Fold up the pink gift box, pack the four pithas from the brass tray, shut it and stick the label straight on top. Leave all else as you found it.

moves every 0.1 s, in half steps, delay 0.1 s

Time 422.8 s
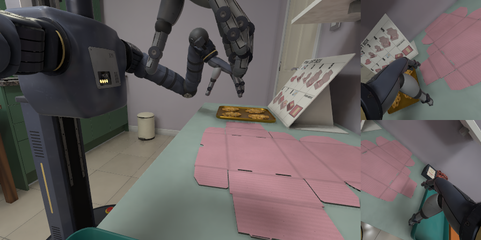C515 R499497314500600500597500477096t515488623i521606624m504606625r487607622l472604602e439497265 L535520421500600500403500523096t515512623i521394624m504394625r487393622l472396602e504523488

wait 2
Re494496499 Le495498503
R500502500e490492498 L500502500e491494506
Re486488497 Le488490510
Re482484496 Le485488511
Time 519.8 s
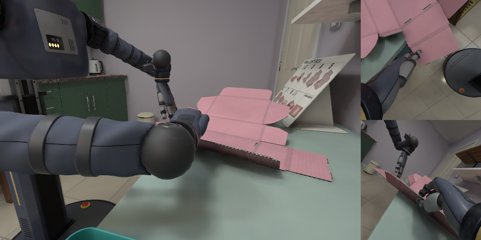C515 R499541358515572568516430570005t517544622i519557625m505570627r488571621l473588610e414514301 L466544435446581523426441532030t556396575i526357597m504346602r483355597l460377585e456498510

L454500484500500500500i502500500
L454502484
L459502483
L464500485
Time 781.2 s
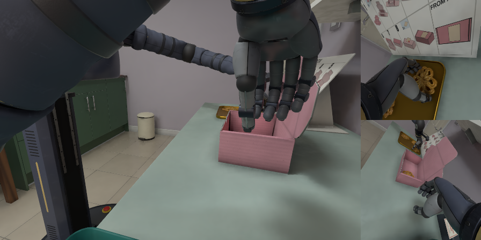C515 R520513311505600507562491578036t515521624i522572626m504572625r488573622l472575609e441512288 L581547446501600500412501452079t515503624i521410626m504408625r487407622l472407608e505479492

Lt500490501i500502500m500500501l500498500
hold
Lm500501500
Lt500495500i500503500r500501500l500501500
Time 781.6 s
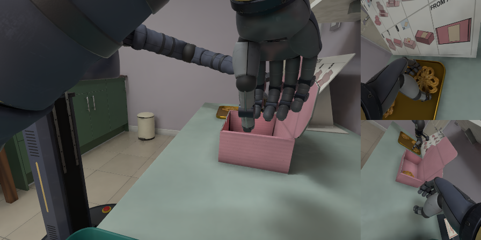C515 R520513311505600507562491578036t515521624i522572626m504572625r488573622l472575609e441512288 L581547446501600500412501452073t515498625i521410626m504410626r487414622l472412609e505479492

hold
Li500504500m500502500l500501500
L500500500t500495500r500501500l500501500
L500498500i500504500
L500496500
L500492500
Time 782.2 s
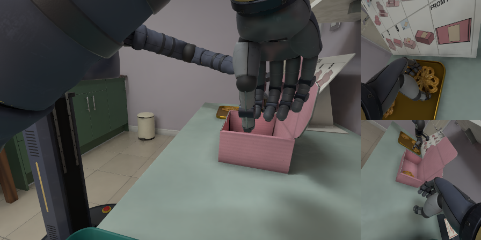C515 R520513311505600507562491578036t515521624i522572626m504572625r488573622l472575609e441512288 L581547446501600500412501452072t515498624i521411625m504411625r487415622l473414609e505479492

L500488500
L500486500
L500488500
hold
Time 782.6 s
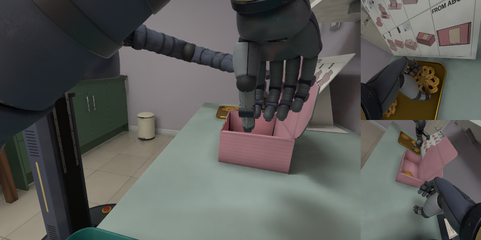C515 R520513311505600507562491578036t515521624i522572626m504572625r488573622l472575609e441512288 L581544446501600500412501452072t515498624i521411625m504411625r487415622l473414609e505478492

hold
hold
L494466499
L485436495e499468516
L475434483500506500500
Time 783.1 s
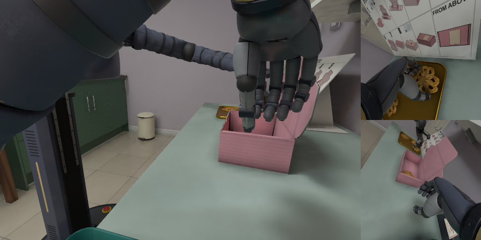C515 R520513311505600507562491578036t515521624i522572626m504572625r488573622l472575609e441512288 L581541446501600500412501452072t515498624i521411625m504411625r487415622l473414609e504477493

L467448471500514500500
L462462457500522500500
L456474446500526500500
L451480441500528502500
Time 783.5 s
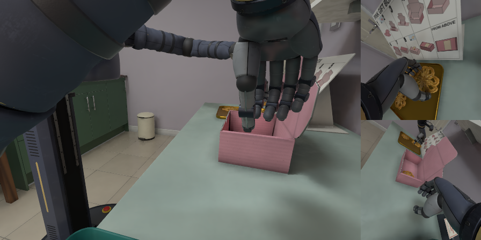C515 R520513311505600507562491578036t515521624i522572626m504572625r488573622l472575609e442513288 L574529440501600500408501461072t515498624i521411625m504411625r487415622l473414609e503472496

L451480439502530502500
L451480439500530500500e503488496
L451480441500528500500
L450480445500528500500
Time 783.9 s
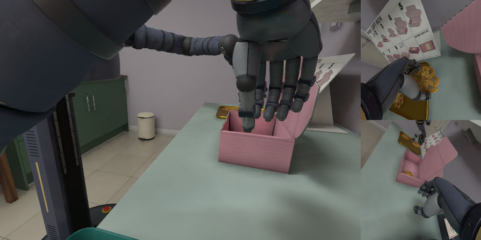C515 R520513311505600507562491578036t515521624i522572626m504572625r488573622l472575609e441512288 L563525427501600500402501482072t515498624i521411625m504411625r487415622l473414609e504470496

L452482443500530502500
L460486437500528502500
L469494430500526500500t501494501m500502500r500501500e519494469
L479500424500526500500
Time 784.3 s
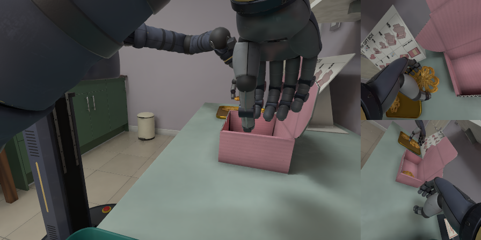C515 R520513311505600507562491578036t515521624i522572626m504572625r488573622l472575609e441512288 L553521414501600500400501503072t515498624i521411625m504411625r487415622l473414609e505470493

L488502420500526500500
L492504421500524500500
L489506422498522500500
L489510422498520500500e518504444
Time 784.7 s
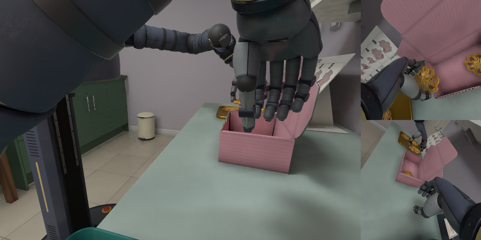C515 R520513311505600507562491578036t515521624i522572626m504572625r488573622l472575609e442513288 L550522397501600501403501522072t516497625i521411625m504411625r487416622l473414609e510470483

L490518429500516500500
L492538447
L494554468
L499552485498500500500
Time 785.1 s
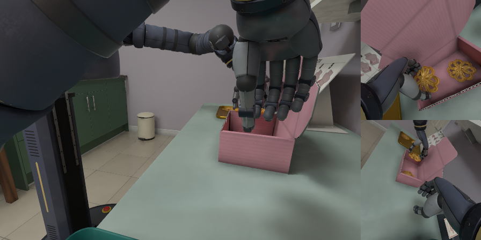C515 R520513311506600507562491578036t515521624i522572626m504572625r488573622l472575609e441512288 L547526382501600501406501533072t516497625i521411625m504411625r487416622l473414609e513472471

L500546498
L498542500e498516498
L498540500
L500540498
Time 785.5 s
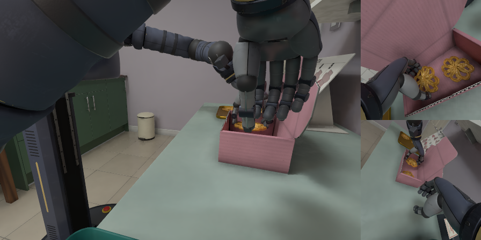C515 R520513311505600507562491578036t515521624i522572626m504572625r488573622l472575609e441512288 L547537380501600500406501533072t516497625i521411625m504411625r487416622l473414609e513478469

L500540498
L500532500
L500520502
L498512500
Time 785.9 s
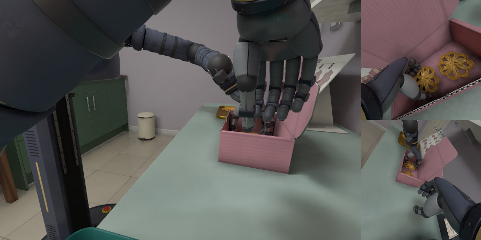C515 R520513311505600507562491578036t515521624i522572626m504572625r488573622l472575609e441512288 L547545380501600500406501533072t516497625i521411625m504411625r487416622l473414609e512482468

L498508500
hold
hold
L500504500
